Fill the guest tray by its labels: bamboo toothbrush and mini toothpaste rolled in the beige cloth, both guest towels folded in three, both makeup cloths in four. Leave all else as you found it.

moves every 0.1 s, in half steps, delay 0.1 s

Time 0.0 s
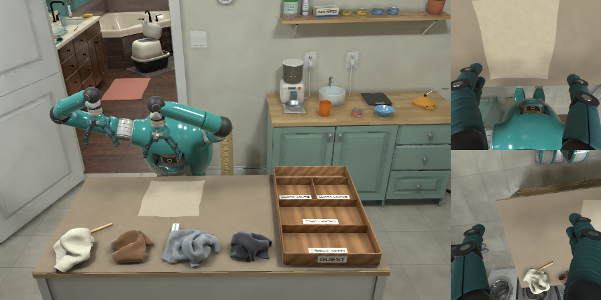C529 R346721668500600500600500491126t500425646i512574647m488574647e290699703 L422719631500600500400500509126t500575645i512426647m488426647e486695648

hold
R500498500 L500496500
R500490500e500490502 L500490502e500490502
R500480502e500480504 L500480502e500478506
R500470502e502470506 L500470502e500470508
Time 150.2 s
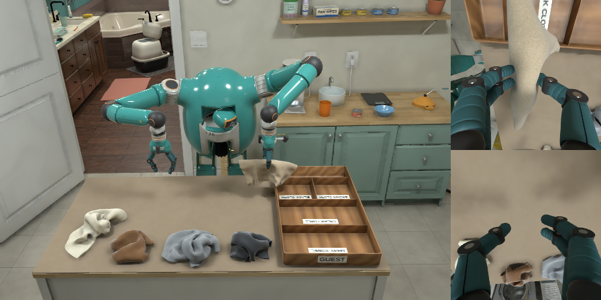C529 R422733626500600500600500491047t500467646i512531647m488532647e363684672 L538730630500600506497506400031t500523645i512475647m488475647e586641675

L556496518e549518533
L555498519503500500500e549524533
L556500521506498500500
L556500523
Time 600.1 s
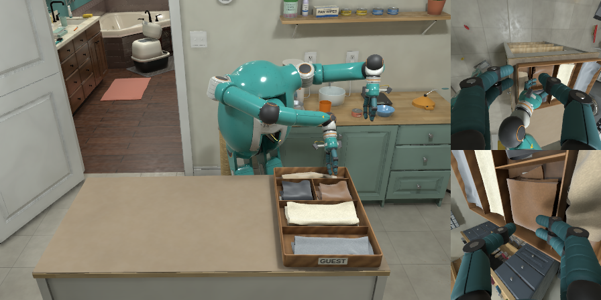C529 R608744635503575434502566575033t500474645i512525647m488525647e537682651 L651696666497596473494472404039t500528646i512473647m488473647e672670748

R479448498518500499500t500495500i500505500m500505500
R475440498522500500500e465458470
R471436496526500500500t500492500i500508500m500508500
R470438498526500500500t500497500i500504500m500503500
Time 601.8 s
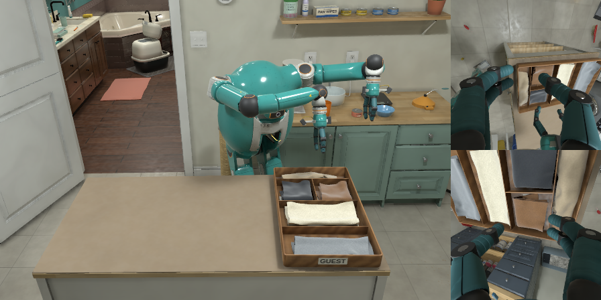C529 R589717635505594466502534594070t500456646i512543647m488543647e512668636 L651696666497596473494472404039t500528646i512473647m488473647e672670748

R442484499500496500500t500496500i500504500m500504500
R434482498502496501500m500503500
R429480498503496499500t500496500i500504500m500504500
R425480496t500496500i500504500m500504500
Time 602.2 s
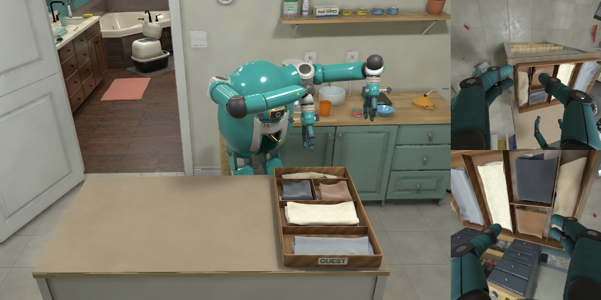C529 R577713635507594466500534594077t500452646i512546647m488546647e502667633 L651696666497596473494472404039t500528646i512473647m488473647e672670748

R425480496501496498500i500504500m500504500e423484493
R425478498t500496500i500504500m500504500
R422476499502496501500i500503500
R423478498502496501500t500496500i500504500m500504500
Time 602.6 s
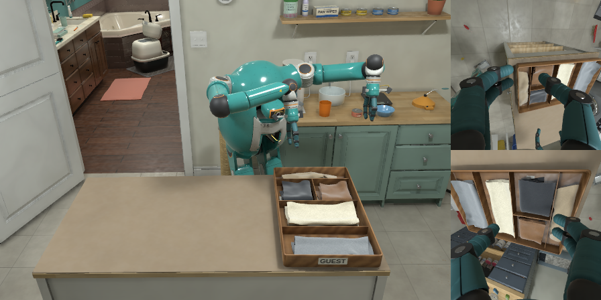C529 R561709634509594467498533594085t500448646i512550647m488550647e485664631 L651696666497596473494472404039t500528646i512473647m488473647e672670748

R427480497503496499500
R430480496t500496500i500505500m500505500
R432482497502498501500i500503500
R436482497502496501500t500496500i500504500m500504500
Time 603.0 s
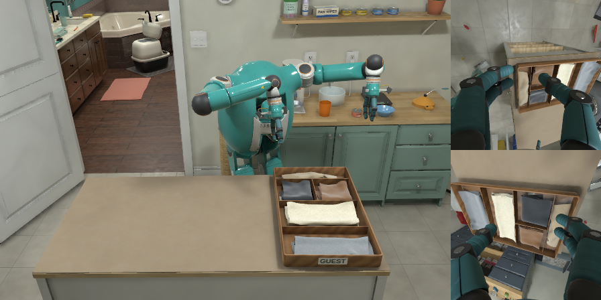C529 R544704634511594469495532595093t500445646i512554647m488554647e467662634 L651696666497596473494472404039t500528646i512473647m488473647e672670748

R442484497
R451486499501498498500t500496500i500504500m500503500
R457486499501498498500m500503500
R465490500t500497500
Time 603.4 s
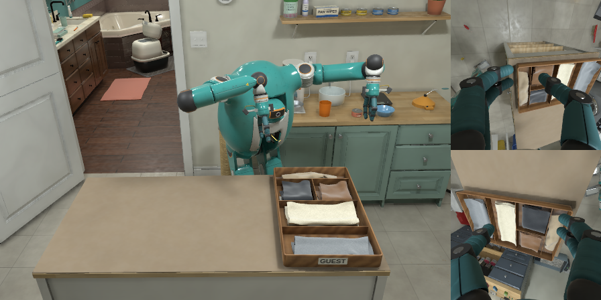C529 R531700633513594469493532595100t500441646i512558647m488558647e452660639 L651696666497596473494472404039t500528646i512473647m488473647e672670748

R474492500
R486496498
hold
hold
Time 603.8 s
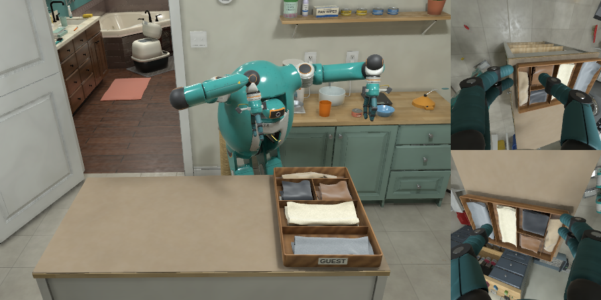C529 R525699633513594470493531595105t500438646i512560647m488560647e445659642 L651696666497596473494472404039t500528646i512473647m488473647e672670748

hold
R500500500500498500500
hold
R500500500500500500500
hold
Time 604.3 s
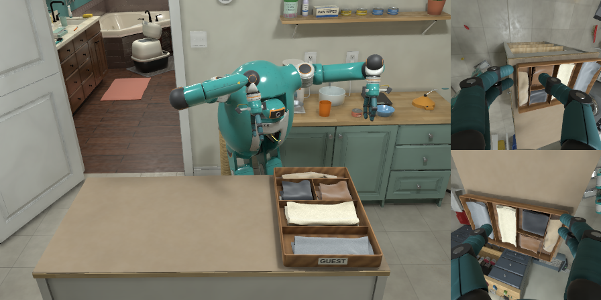C529 R525699633513594470492531595105t500438646i512560647m488560647e445659642 L651696666497596473494472404039t500528646i512473647m488473647e672670748

hold
hold
hold
hold
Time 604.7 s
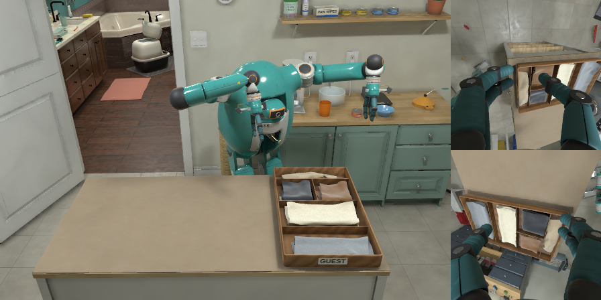C529 R525699633513595470492531595105t500438646i512560647m488560647e445659642 L651696666497596473494472404039t500528646i512473647m488473647e672670748

hold
hold
hold
hold
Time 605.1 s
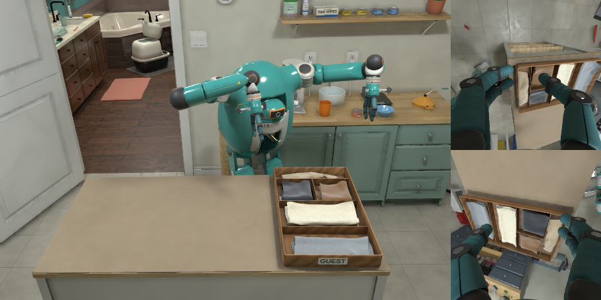C529 R525699633513594470492531595105t500438646i512560647m488560647e445659642 L651696666497596473494472404039t500528646i512473647m488473647e672670748

done
